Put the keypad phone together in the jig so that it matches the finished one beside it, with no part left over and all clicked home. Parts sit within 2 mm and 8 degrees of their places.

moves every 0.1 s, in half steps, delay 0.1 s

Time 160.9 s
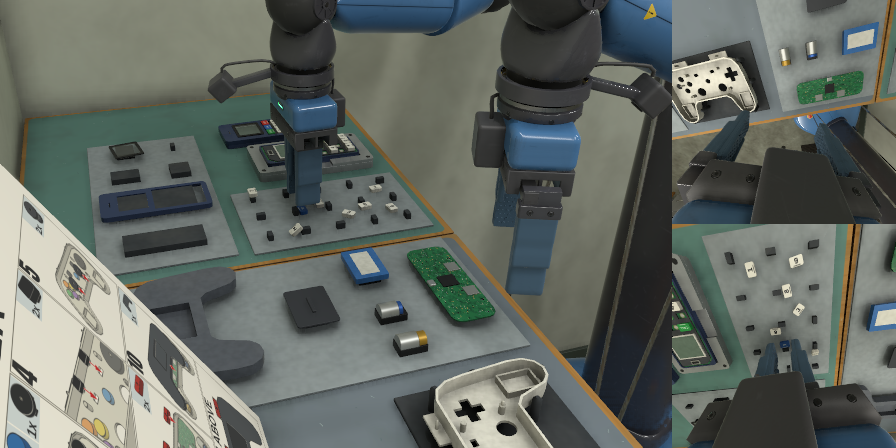C531 R491603444500600500537500407022e549548499 L539582384500600500508500600094e607546419

R500504500500500500500
hold
hold
R500500500
R500502500
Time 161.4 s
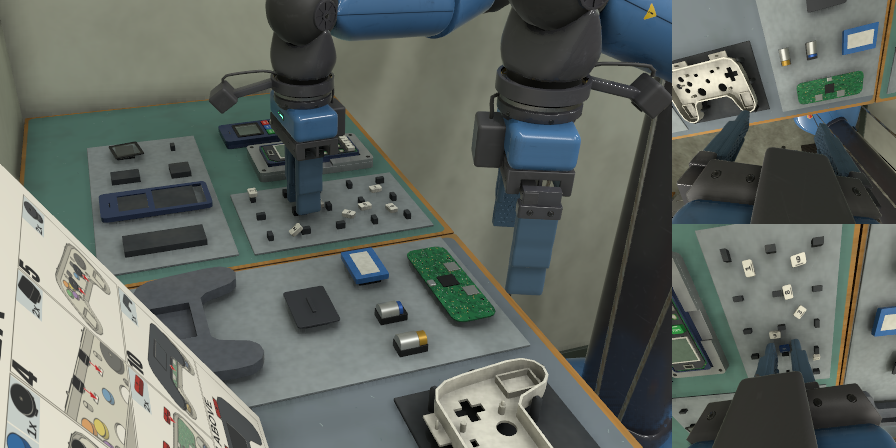C531 R491604444500600500537500407022e549548499 L539582384500600500508500600094e607546419

R500504500
R500504500
R500502500
R500502500
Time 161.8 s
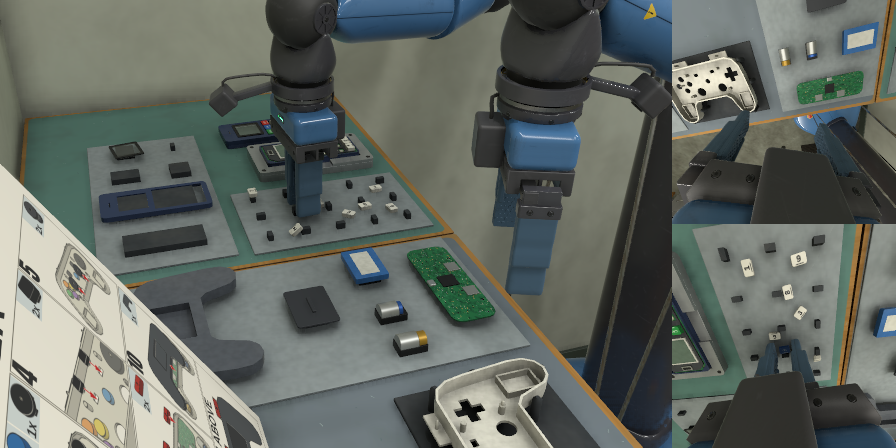C531 R491605444500600500537500407022e549548499 L539582384500600500508500600094e607546419

hold
hold
hold
R500500500500500500497
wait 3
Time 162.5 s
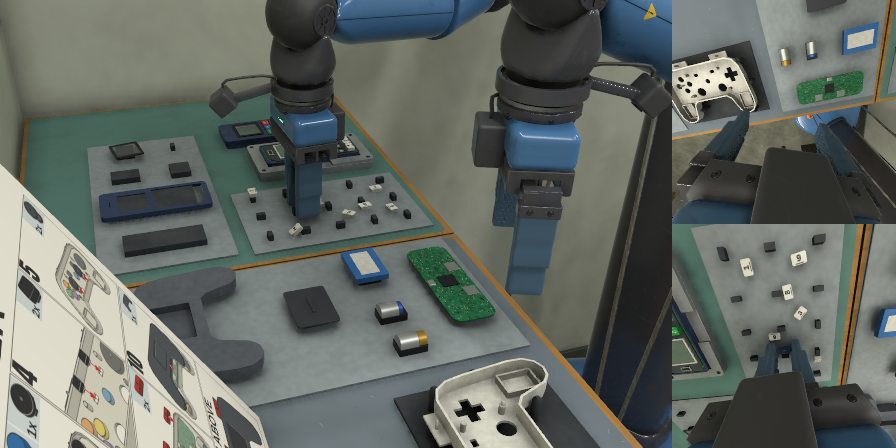C531 R491606444500600500537500407019e549548499 L539582384500600500508500600094e607546419

R500498500500500500497
hold
R500500500500500500497
hold
R500500502500500500497
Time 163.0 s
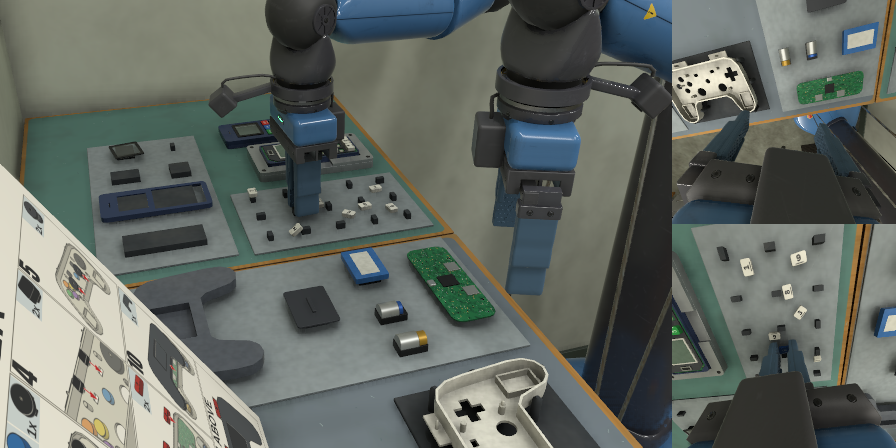C531 R491606444500600500537500407014e549548499 L539582384500600500508500600094e608546418

hold
hold
hold
R502486500500502500500
R502476500500506500500
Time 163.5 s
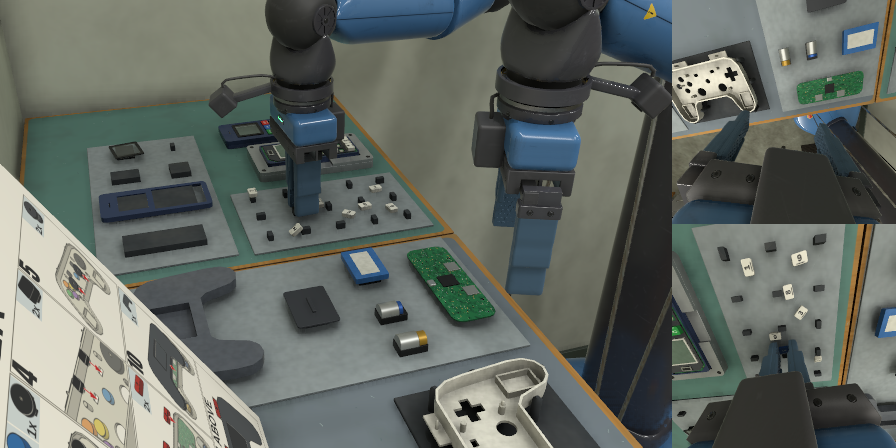C531 R491605444500600500537500407014e549548499 L539582384500600500508500600094e607546419

R502478502500516500500
R502482502500528500500
R503486503500534500500
R501488506500534500500
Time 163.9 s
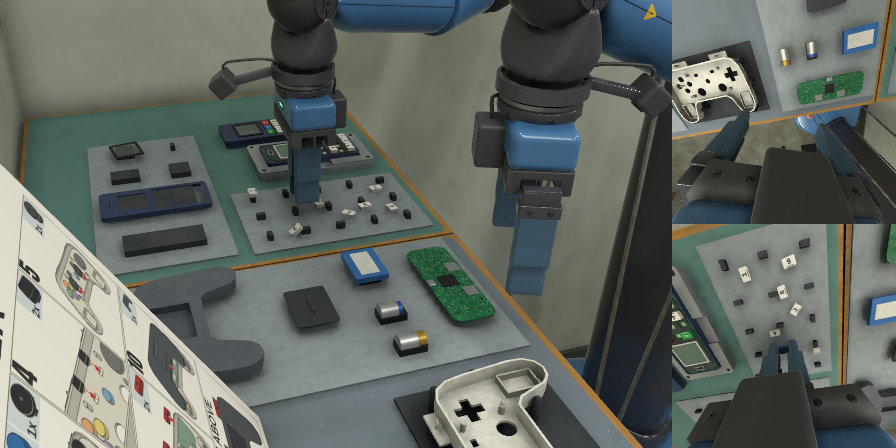C531 R491600444499600500522500402014e549549499 L539582384500600500508500600094e608546418

R500490508500534500500
R500494510500534498500
R501498514500534498500
R501498514500534500500
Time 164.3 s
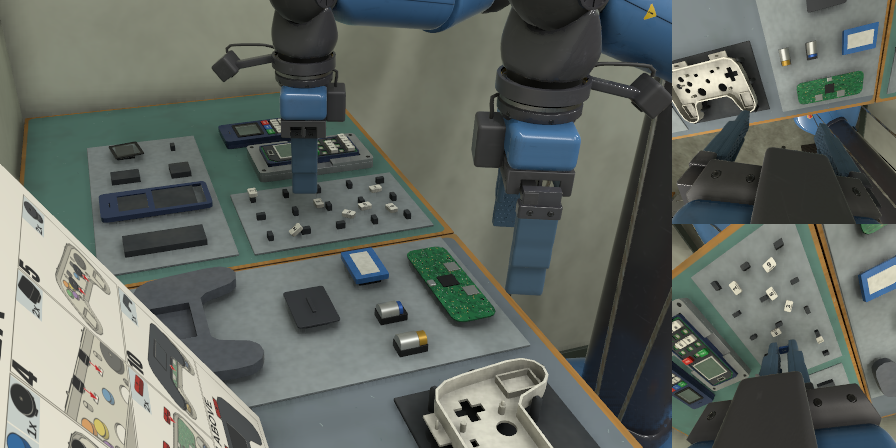C531 R492599446500600500495500400014e550549501 L539582384500600500508500600094e608546418

R501498514500532502500
R501500514500532500500
R499500515500534500500
R499500515500534500500
